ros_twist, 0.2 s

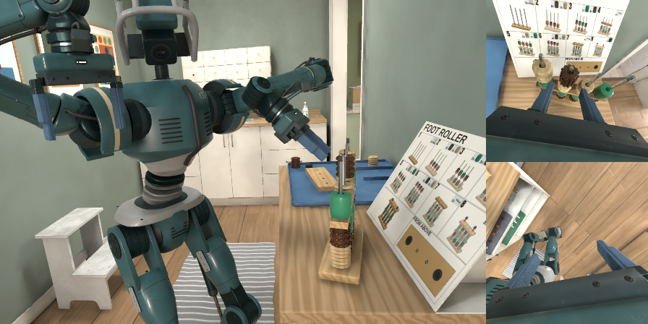R 259 -326 345, 0 0 -100, 0 -100 0, 110. L 479 103 233, 69 26 -68, 35 -94 0, 49. Base. Camera 841 -560 408, -66 71 -25, 74 67 -7

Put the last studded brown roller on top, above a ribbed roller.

right_twist: {linear: {x: 0.000, y: 0.000, z: 0.000}, angular: {x: 0.00, y: 0.00, z: 0.00}}
right_gripper: {position: 0.110}
left_twist: {linear: {x: -0.070, y: 0.119, z: -0.006}, angular: {x: 0.00, y: 0.01, z: -0.04}}
left_gripper: {position: 0.061}
cmd_vel: {linear: {x: 0.000, y: 0.000}, angular: {z: 0.00}}
